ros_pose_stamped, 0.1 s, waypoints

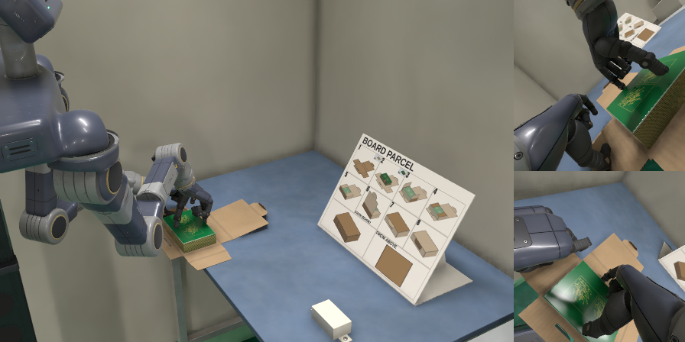R 420 183 44, -27 -6 -96, 94 20 -27, 57, tips 15 -2 124, 15 97 125, 6 44 74, -10 40 66, -22 39 60. L 441 297 23, 49 -10 -87, -81 32 -49, 38, tips 15 -10 114, 15 -83 115, 6 -44 74, -10 -40 66, -22 -39 60. Base. Camera -106 -1206 955, 42 78 -45, 87 -48 -2
right_pose: {position: {x: 0.4204, y: 0.1832, z: 0.0445}, orientation: {x: -0.624, y: -0.769, z: 0.108, w: 0.087}}
right_gripper: {position: 0.0574}
right_thumb: {thumb_x: 0.0148, thumb_y: -0.0021, thumb_z: 0.1245}
right_index: {index_x: 0.0154, index_y: 0.0970, index_z: 0.1253}
right_middle: {middle_x: 0.0062, middle_y: 0.0436, middle_z: 0.0744}
right_ring: {ring_x: -0.0097, ring_y: 0.0402, ring_z: 0.0663}
right_little: {little_x: -0.0217, little_y: 0.0389, little_z: 0.0596}
left_pose: {position: {x: 0.4414, y: 0.2967, z: 0.0232}, orientation: {x: -0.551, y: 0.793, z: -0.188, w: 0.177}}
left_gripper: {position: 0.0381}
left_thumb: {thumb_x: 0.0149, thumb_y: -0.0104, thumb_z: 0.1140}
left_index: {index_x: 0.0150, index_y: -0.0834, index_z: 0.1150}
left_middle: {middle_x: 0.0062, middle_y: -0.0436, middle_z: 0.0743}
left_ring: {ring_x: -0.0096, ring_y: -0.0405, ring_z: 0.0661}
left_little: {little_x: -0.0216, little_y: -0.0392, little_z: 0.0597}
base: {forward: 0.0000, left: 0.0000, turn_left: 0.000}

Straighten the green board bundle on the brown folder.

right_pose: {position: {x: 0.4192, y: 0.1831, z: 0.0438}, orientation: {x: -0.624, y: -0.769, z: 0.110, w: 0.088}}
right_gripper: {position: 0.0547}
right_thumb: {thumb_x: 0.0149, thumb_y: -0.0020, thumb_z: 0.1245}
right_index: {index_x: 0.0159, index_y: 0.0897, index_z: 0.1260}
right_middle: {middle_x: 0.0062, middle_y: 0.0440, middle_z: 0.0744}
right_ring: {ring_x: -0.0098, ring_y: 0.0402, ring_z: 0.0666}
right_little: {little_x: -0.0210, little_y: 0.0393, little_z: 0.0593}
left_pose: {position: {x: 0.4411, y: 0.2966, z: 0.0209}, orientation: {x: -0.550, y: 0.792, z: -0.194, w: 0.180}}
left_gripper: {position: 0.0387}
left_thumb: {thumb_x: 0.0142, thumb_y: -0.0086, thumb_z: 0.1145}
left_middle: {middle_x: 0.0062, middle_y: -0.0428, middle_z: 0.0742}
left_ring: {ring_x: -0.0097, ring_y: -0.0396, ring_z: 0.0658}
left_little: {little_x: -0.0215, little_y: -0.0392, little_z: 0.0598}
base: {forward: -0.0004, left: 0.0001, turn_left: 0.000}
